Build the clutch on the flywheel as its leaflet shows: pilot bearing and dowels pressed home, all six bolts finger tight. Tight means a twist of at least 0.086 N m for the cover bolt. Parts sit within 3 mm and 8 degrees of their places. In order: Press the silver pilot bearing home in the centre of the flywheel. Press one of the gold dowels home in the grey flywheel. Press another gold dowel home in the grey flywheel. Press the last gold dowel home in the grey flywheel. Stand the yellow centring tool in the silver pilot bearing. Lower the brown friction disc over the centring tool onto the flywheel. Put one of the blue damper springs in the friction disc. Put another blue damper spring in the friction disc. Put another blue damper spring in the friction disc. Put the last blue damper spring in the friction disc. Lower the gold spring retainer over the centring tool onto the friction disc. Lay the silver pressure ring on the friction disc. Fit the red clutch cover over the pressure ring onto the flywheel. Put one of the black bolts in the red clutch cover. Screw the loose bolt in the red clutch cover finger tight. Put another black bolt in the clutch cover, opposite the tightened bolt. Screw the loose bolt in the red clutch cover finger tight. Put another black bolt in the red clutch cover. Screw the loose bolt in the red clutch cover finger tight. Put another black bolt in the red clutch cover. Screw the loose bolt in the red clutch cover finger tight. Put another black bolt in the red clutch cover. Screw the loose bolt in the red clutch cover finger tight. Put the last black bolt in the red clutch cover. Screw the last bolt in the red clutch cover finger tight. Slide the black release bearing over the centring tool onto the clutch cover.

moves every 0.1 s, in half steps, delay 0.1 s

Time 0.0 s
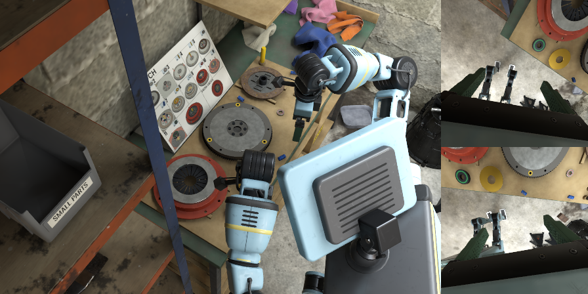C555 R557738437500600500521500598110e625709462 L520743368501600500521500598110e515723300

hold
B501499499
B502495496
B504490491
B507485487
B509480483
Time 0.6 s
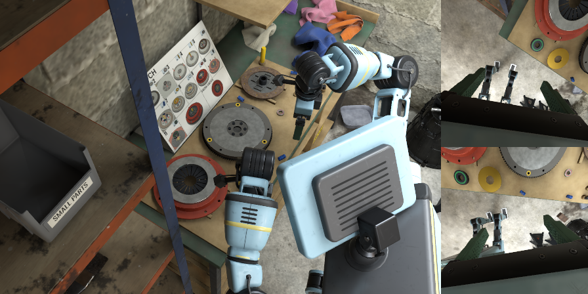C555 R558737439500600500523500597110e626709464 L520743371501600500522500597110e514723303

B511475479
B513471476
B514468473
B515466471
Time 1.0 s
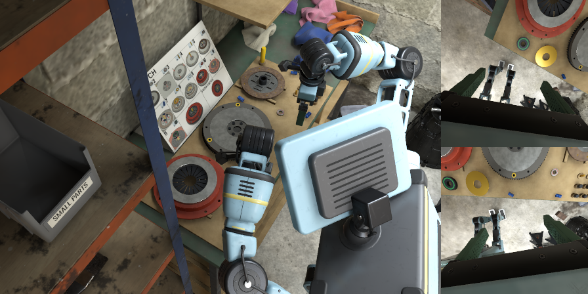C555 R563737454500600500528500596110e632709474 L521743388501600500528500596110e511723320

B516464469
B516463468
B516462468
B516462468
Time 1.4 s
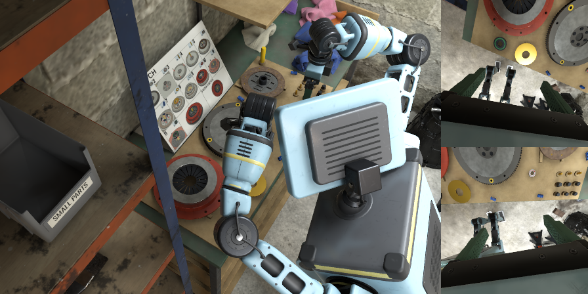C555 R571737475500600500537500593110e643709488 L524743414501600500537500593110e508723346

B516463468
B516465470
B515467472
B513469474
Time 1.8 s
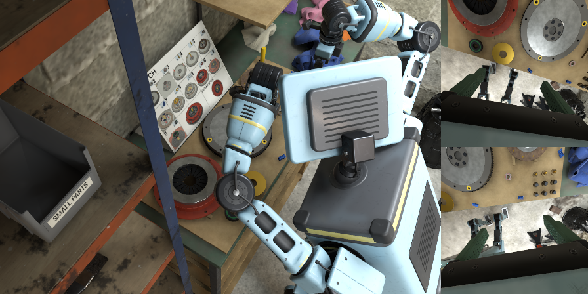C555 R583738496500600500545500589110e655709503 L530743439501600500545500589110e507723374

B512473476
B510477480
B508481484
B506486488
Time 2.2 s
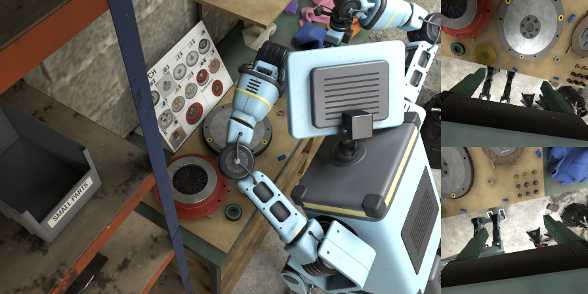C555 R593738511500600500552500586110e665709512 L536743458500600500552500586110e509723395

B504491492
hold
hold
hold
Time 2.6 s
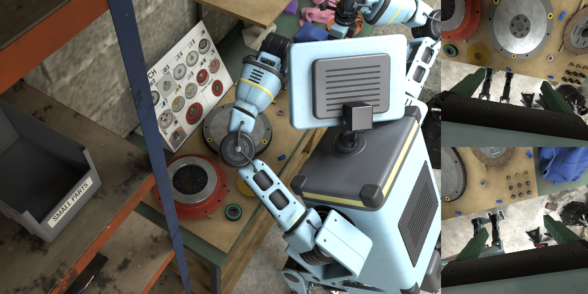C555 R596738516500600500554500584110e669709516 L538743465500600500554500584110e510723402

hold
hold
L488502502503502504500
L476504501506504507500e490490484
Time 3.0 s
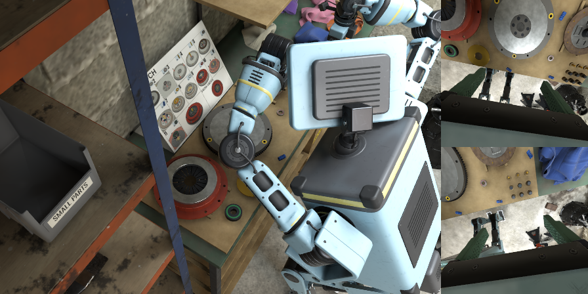C555 R596738516500600500554500584110e669709515 L538743465501600500554500584110e509723402

L460506502508506511500e486482470
L446506505511508514500e482478463
L432510506516512517500e476482456
L424510508518514519500e470496455
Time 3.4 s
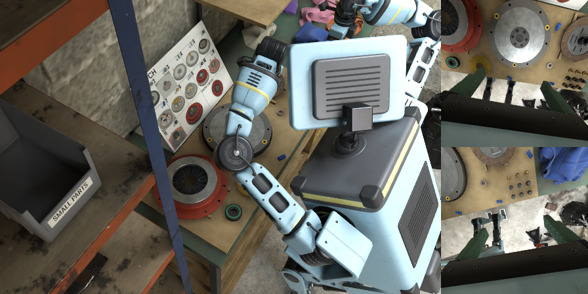C555 R596737516500600500554500584110e669709516 L530744465493600506557499582110e507720396

L416512508519514521500e466510456
L416514508519514523500e464516456
L414514508521516524500e464520454
L412512508521516522500e466522454
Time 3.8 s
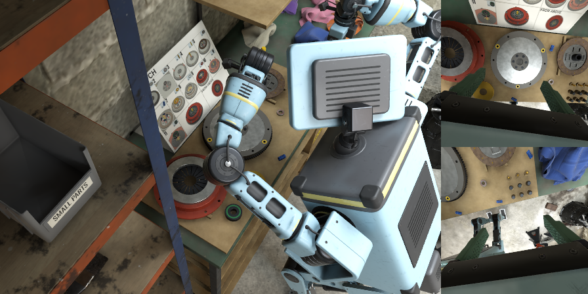C555 R596738516500600500554500584110e669709516 L513747467480596521566497575110e500721387

L414512510519514523500
L422510508519512521500
L436510507516512519500e475534467
L446506505513510516500
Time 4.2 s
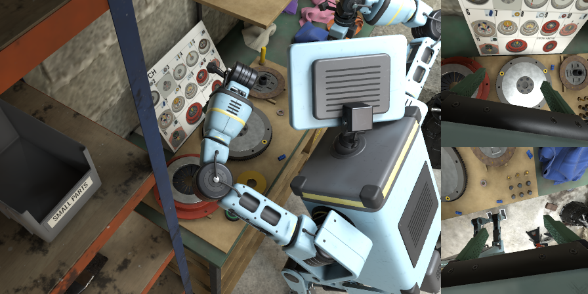C555 R596738516500600500554500584110e669709516 L495750469469587537574498567110e493726378

L460504504510508510500
L470502502508504507500
L486502501
L496500501500500502500
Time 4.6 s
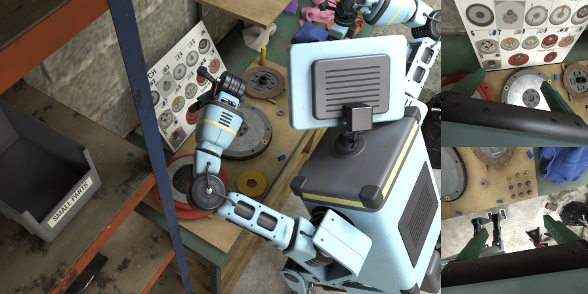C555 R596737516500600500554500584110e669709516 L486751470464581546578499562110e490731374

hold
hold
L499502486500504500500
L500504471498508498500
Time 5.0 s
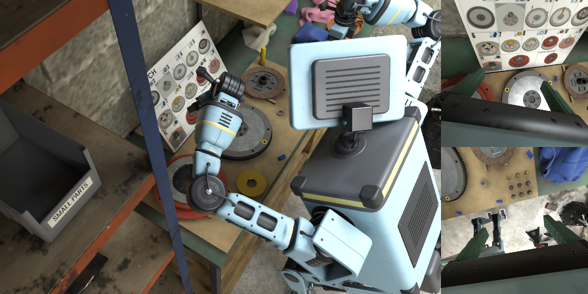C555 R596738516500600500554500584110e669709516 L485751470463581546578500562110e489731373

L500506453496514499500
L501506436496520499500
L502508420493524497500
L503510409491528496500e485518411
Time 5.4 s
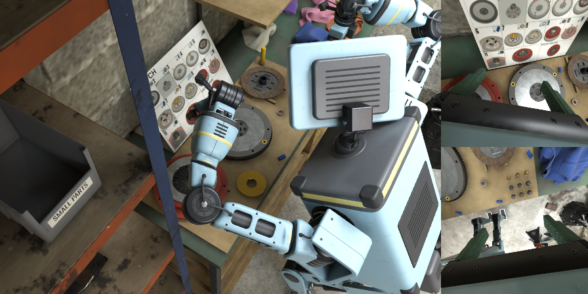C555 R596738516500600500554500584110e669709516 L485752461468582548584501554110e486733364

L505512405491530496500e490518406
L500502502500502500500
L502502500500502500500
hold
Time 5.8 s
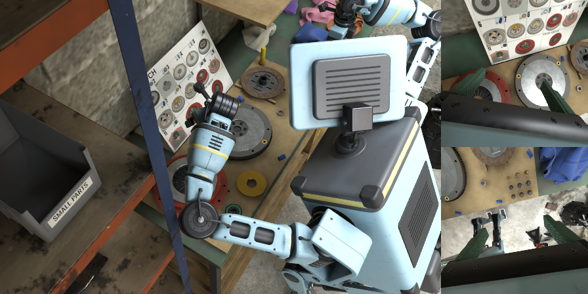C555 R596738516500600500554500584110e669710516 L486752454473583549588501547110e485735357

hold
hold
hold
Le505478493
Le511456483
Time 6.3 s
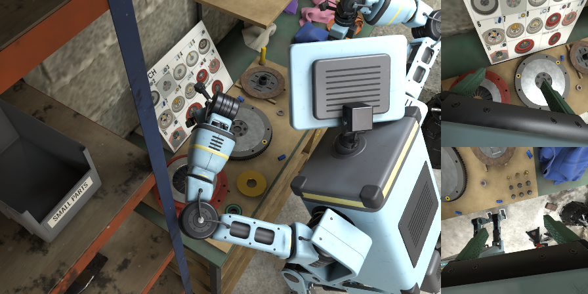C555 R596738516500600500554500584110e669709516 L486752454473583549588501547110e485735357

Le516446480
Le519448482
Le519448484
Le522446487
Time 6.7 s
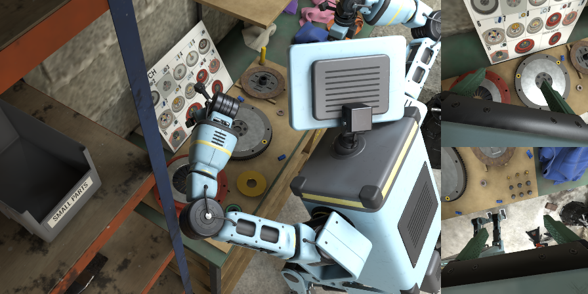C555 R596738516500600500554500584110e669710515 L486752454473583549588501547110e488725354

Le524448489
Le527450492
Le527452494
Le530452496
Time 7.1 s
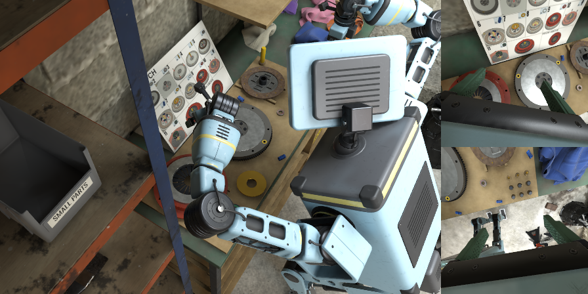C555 R596738516500600500554500584110e669710516 L486752454473583549588501547110e493714351

Le524460499
hold
hold
hold
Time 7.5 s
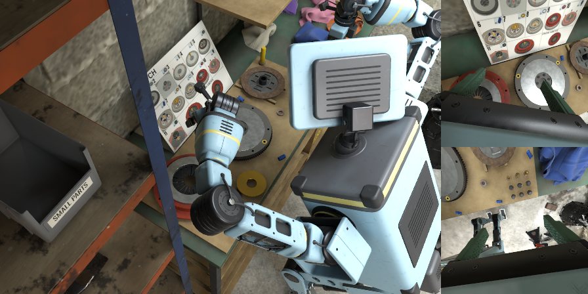C555 R596738516500600500554500584110e669709516 L486752454473583549588501547110e497706350

hold
hold
L504504489498504498500
L509510476496508499500e489518478
L515516462494514499500e478536466
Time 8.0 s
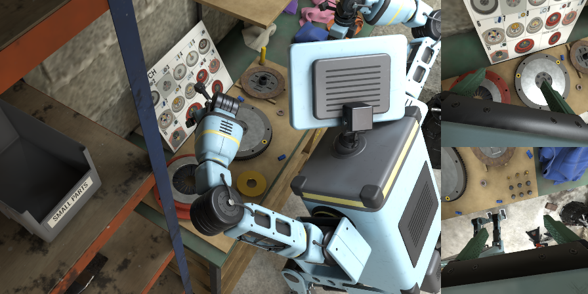C555 R596738516500600500554500584110e669709516 L486753453474583548589501546110e497707350

L518520451493520497500e471552459
L521522443491522496500e472558453
L524526438489524496500e474560454
L527526435489524498500e482556453
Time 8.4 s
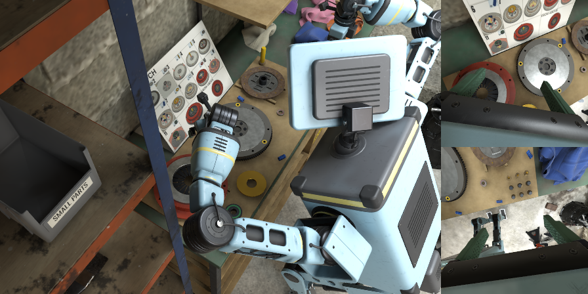C555 R596738516500600500554500584110e669710516 L490756443481586547594502534110e492716341

L525524433491524498500e493540448
L525524433489524496500
L525522435489524496500
L525524435489524496500
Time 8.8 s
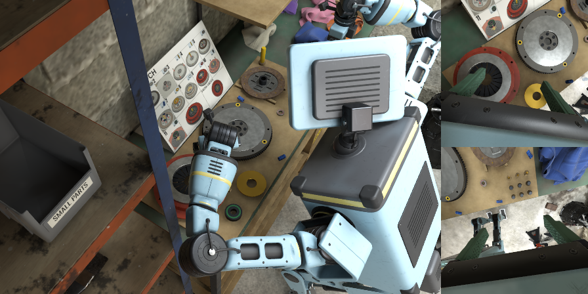C555 R596737516500600500554500584110e669709516 L495762429491590543599502517110e490726330

L525522435489524496500
L524520438491522496500
L519520445491520498500
L516516458493516497500
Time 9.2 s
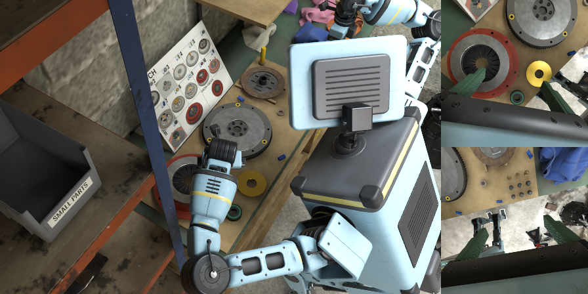C555 R596738516500600500554500584110e669709516 L500766415500593537600501499110e491731320

L511512473493510497500
L505506487
L501502496498502500500e503494495
hold
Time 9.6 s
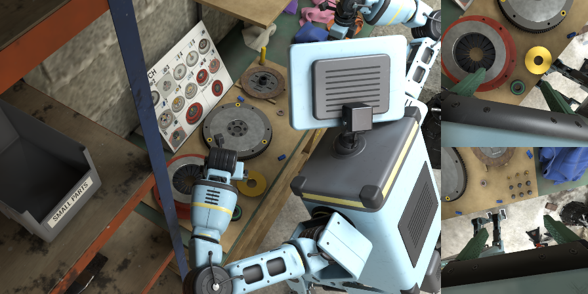C555 R596738516500600500554500584110e669709516 L502769409504594533600499491110e492733315

hold
hold
hold
R503502504498502500500
R506504507498504502500
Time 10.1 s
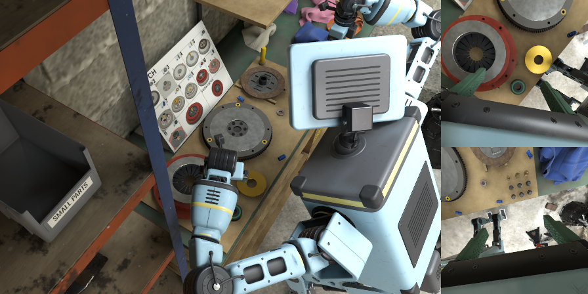C555 R596738516500600500554500584110e669709516 L502769408504594533600500490110e492733315

R511508512499506504500e515514501
R513512514497508505500e518516500
R513514516495510505500e519520502
R516516519495512505500e519526504
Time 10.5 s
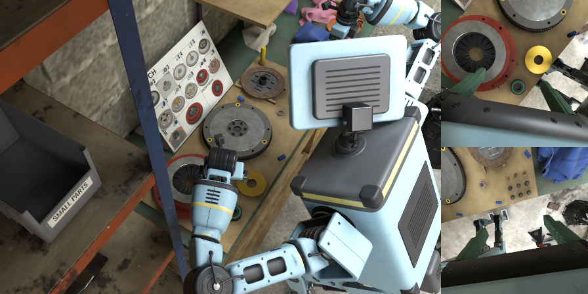C555 R598739518497600499557503582110e671712516 L502769409504594533600500490110e492733315

R517522521493514506500e522534506
R517526521493514506500e522538508
R515530521491512506500e522542510
R512534520489512506500e520546510
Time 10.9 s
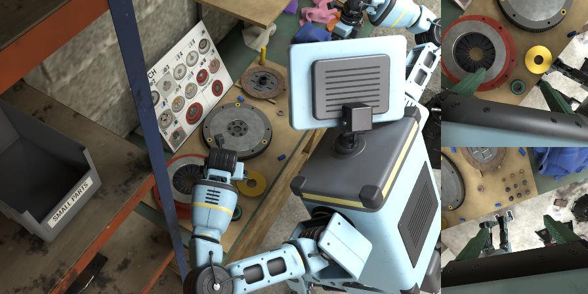C555 R602744522493600494565509576110e676719517 L502769408504594533600500490110e492733315

R508538517489512506500e517552513
R503542516489512506500e513556514
R499544513489510506500e508556517
R491548508487508507500
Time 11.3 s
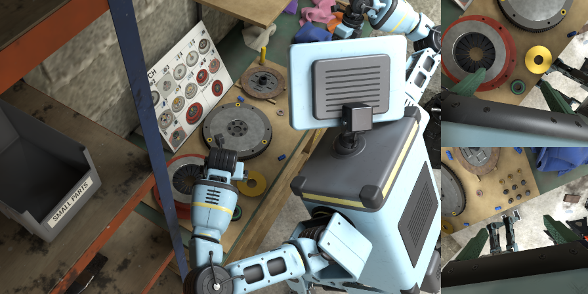C555 R603753526486598486571520567110e680734521 L502769408504594533600500490110e492733315

R482548504487506507500e492558520
R475550499489502504500e482558522
R468548492488500502500e474556524
R460546486490498502500
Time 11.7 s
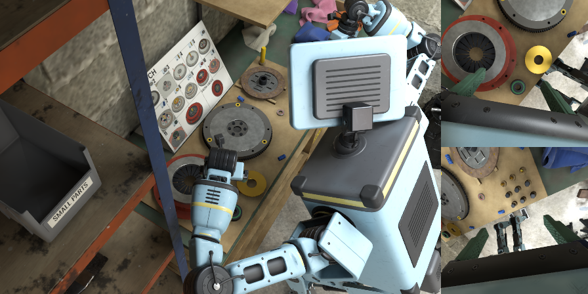C555 R600762527481596478572528563110e678743524 L502769409504594533600500490110e492732315

R455542481492496502500e461548527
R450538478494494501500e452542526 Le502496500
R446534475496492499500e446532526 Le500500500
R440530468498490498500e438524527
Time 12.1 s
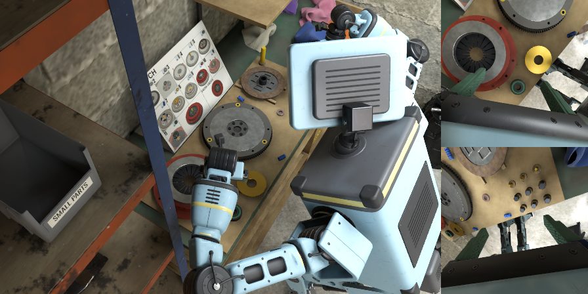C555 R591771524481594472570533563110e671753530 L502769409504594533600500490110e492732315

R439526464502488498500e434516524
R446522464503488495500e437508521
R449518464507488494500e436498518
R454512465509488496500e442492514
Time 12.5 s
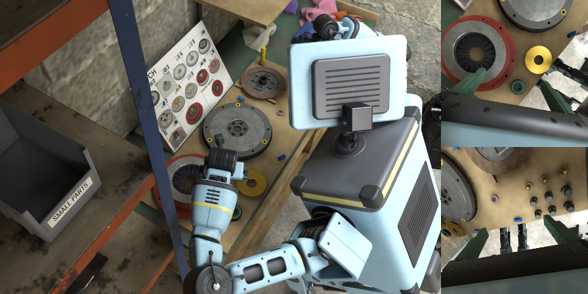C555 R579777516485594471566531569110e657757535 L502769409504594533600500490110e492733315

R456510466511488496500e443484512
R460510467513490495500e440482508
R465506471513492495500e446476505
R470504474513492495500e449472502
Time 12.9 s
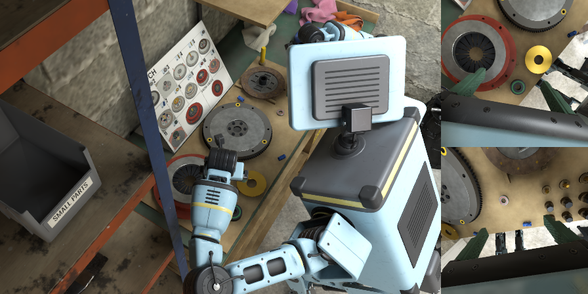C555 R569779509492597478561523576110e644754538 L502769408504594533600500490110e492733315

R473504479515492495500e455470501
R478502482516492497500e461468500
R481502486514494497500e469472496
R485502489512496498500e473476498 Le502496498
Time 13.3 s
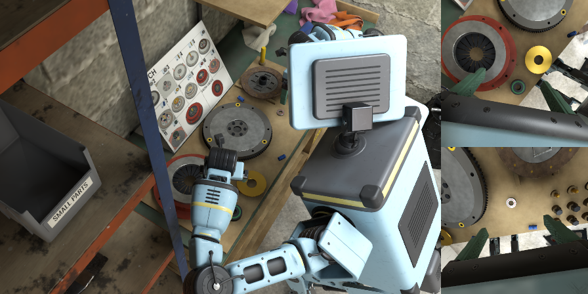C555 R563780504496599488557512582110e634748538 L502769409504594533600500490110e492732315

R488500492512496498500e479474496
R491500494512496498500e481476496
R493498495510498498500e483480495
R495500497506500499500
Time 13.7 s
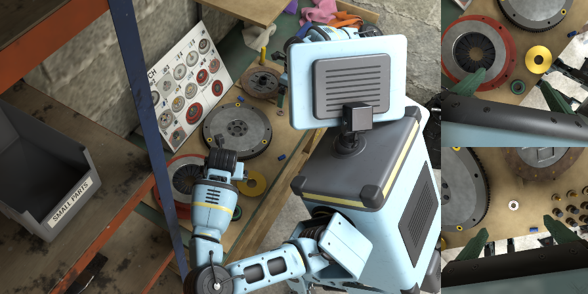C555 R560780503499600497554503584110e629743537 L502769409504594533600500490110e493732315

R498500498504500499500
hold
hold
R500502500500500500489
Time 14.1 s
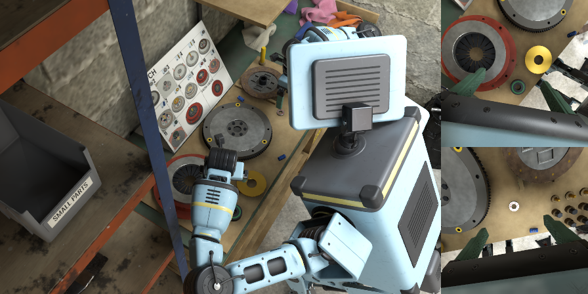C555 R560780502500600501554500584110e627741537 L502769409504594533600500490110e493732315

R498512502
R496526503500500500474
R495540505
R495548505500498500473
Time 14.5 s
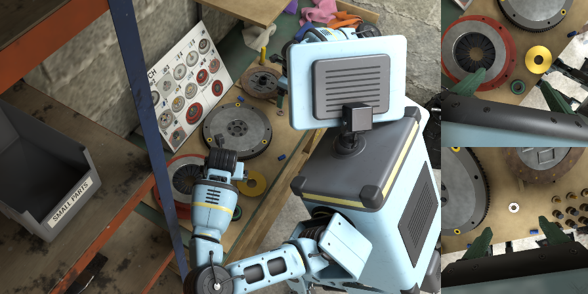C555 R559783502500600501554500584085e627742537 L502769408504594533600500490110e492732315

R495552505
R495552505500500500483e502516502
R497544505e502510502
R496530503
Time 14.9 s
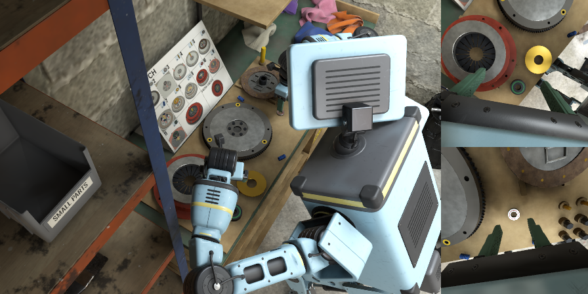C555 R558794504500600501553499585048e627747538 L502769409504594533600500490110e493732315

R498514502
hold
R500500500
hold
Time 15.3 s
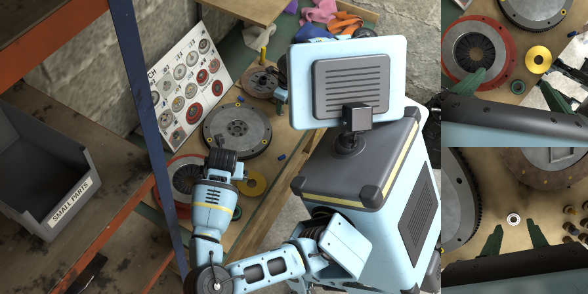C555 R558798504500600501554500584048e627748538 L502769409504594533600500490110e493732315

R500502500
R500506500
R500510500500500500497
R498516500
R496522501500500500497
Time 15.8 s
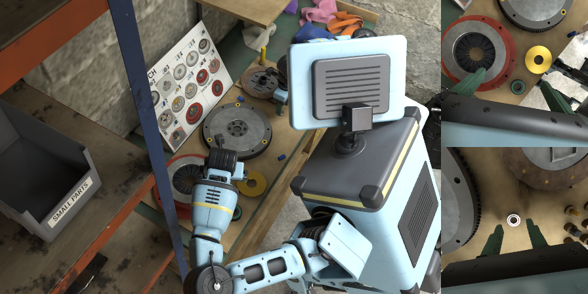C555 R558799504500600501554499584045e627748538 L502769409504594533600500490110e492732315

R496522501
R498520500
R500516500
R500512498
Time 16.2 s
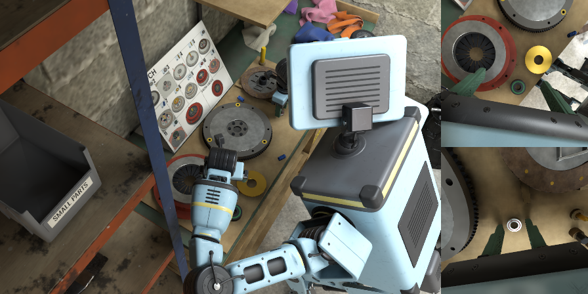C555 R557804504500600501554499584043e627750538 L502769409504594533600500490110e493732315

hold
hold
R500502500500500500460
R500502500500500500460
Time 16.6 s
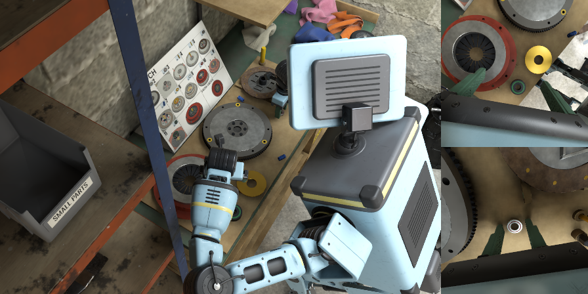C555 R557805504500600501554499584040e626751538 L502769409504594533600500490110e493732315

R500500500500500500467
hold
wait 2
R500488500
R500476500
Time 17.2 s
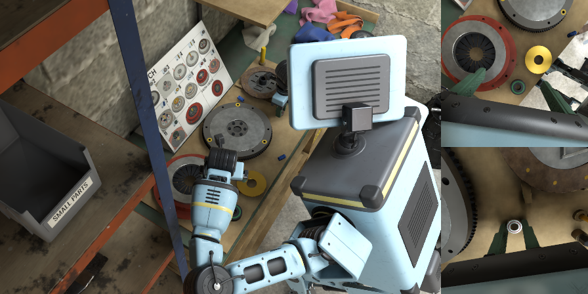C555 R557805504500600501554499584029e626751538 L502769409504594533600500490110e492732315

R500460500
R498446498
R486436491500496500500
R472434481500490500500e463466491
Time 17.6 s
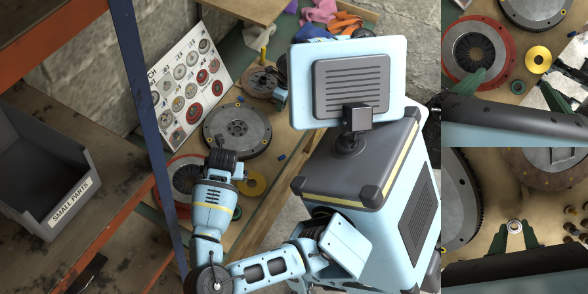C555 R557795504500600501553500585029e626748538 L502769409504594533600500490110e492732315

R451454470500482500500e440468486
R433476461500476500500e423480482
R425492454500474500500e413490475
R425494454500474500500e419492472
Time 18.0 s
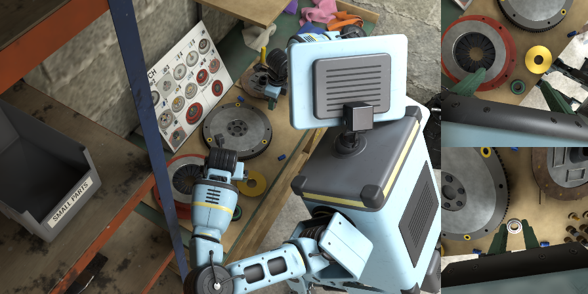C555 R545787497500600500541500591029e614743535 L502769409504594533600500490110e493732315

R425496454500474500500e420496468
R423496457500474502500e423494463
R425496456500474502500
R430498458500474500500
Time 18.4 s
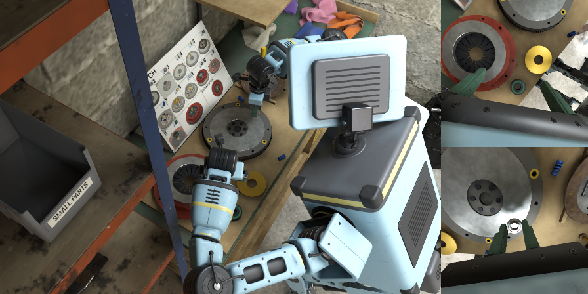C555 R529786488500600500522500598029e596741528 L502769409504594533600500490110e493732315

R439498464500478500500
R451498471500482502500
R465498479500488502500
R476500485498492500500
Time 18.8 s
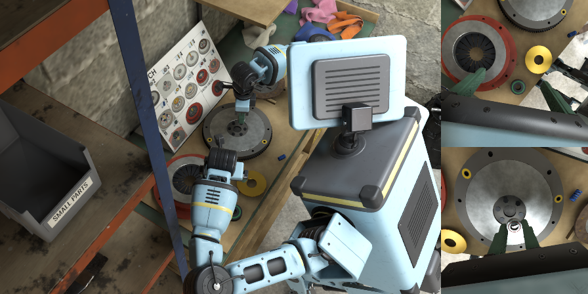C555 R517786480500600501507499600029e583741520 L502769408504594533600500490110e492732315

R488500492
R496500499500498502500
hold
R500500500500500500500
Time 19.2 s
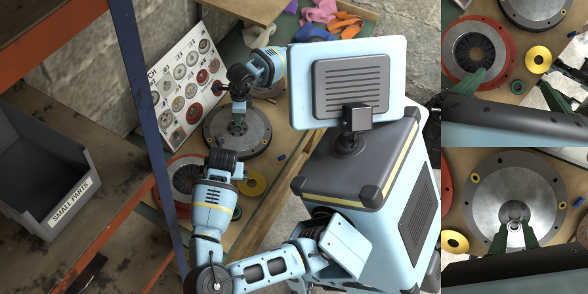C555 R514786479499600500504500600029e580741518 L502769409504594533600500490110e492732315

hold
hold
R502504500
R502510500
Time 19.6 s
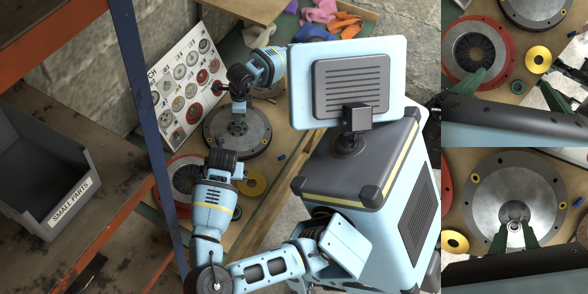C555 R514786479500600500504500600029e580741518 L502769409504594533600500490110e492732315

R500518500
R498524500
R500530500
R502532500
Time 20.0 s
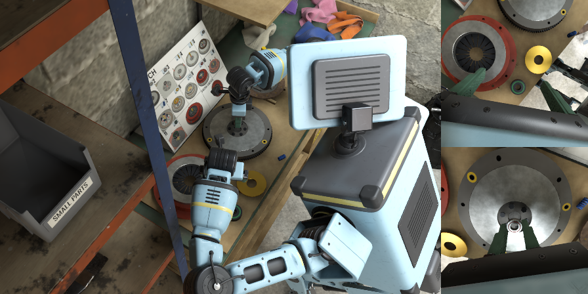C555 R514790479500600500504500600029e580743518 L502769409504594533600500490110e492732315

R500530500
R500524500
R500518500
R500512500
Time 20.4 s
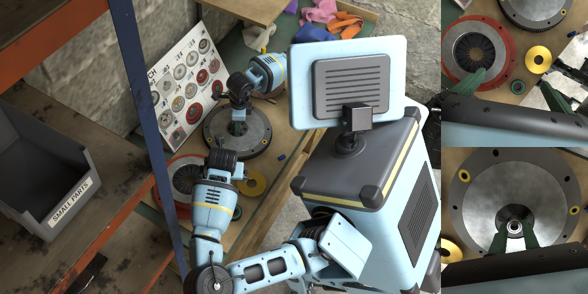C555 R514796479500600500504500600029e580746519 L502769409504594533600500490110e492732315

R500506500
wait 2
R500500500
R500502500
R500506500
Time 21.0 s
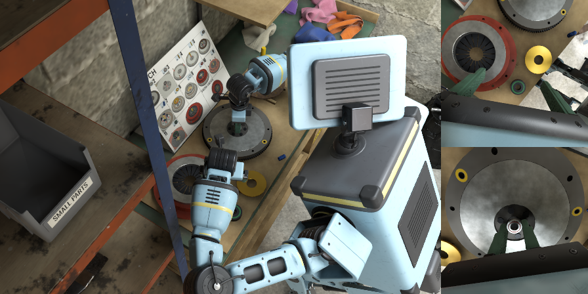C555 R514797479500600500504500600029e580747519 L502769409504594533600500490110e492732315

R500506500
R500506500
R498506500
R498508500
